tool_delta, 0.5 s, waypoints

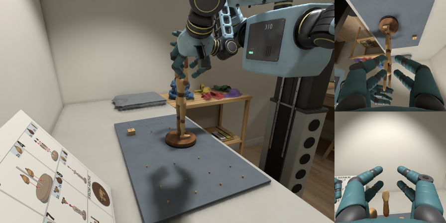R 37 -26 728, -94 -20 -29, -29 0 96, 29, tips 19 -23 131, 19 23 131, -19 23 131, -19 -23 131. L 59 64 537, -9 73 68, -99 0 -13, 17, tips 18 17 130, 19 -16 129, -19 -16 129, -19 16 129. Base. Camera 1165, -1 34 94, 100 2 0

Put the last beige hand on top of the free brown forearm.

R509535542475460499499t500500499i500500499m500500500r500500500 L473501493494504493507t500503502i500496502m500496502r500505502 B500500500
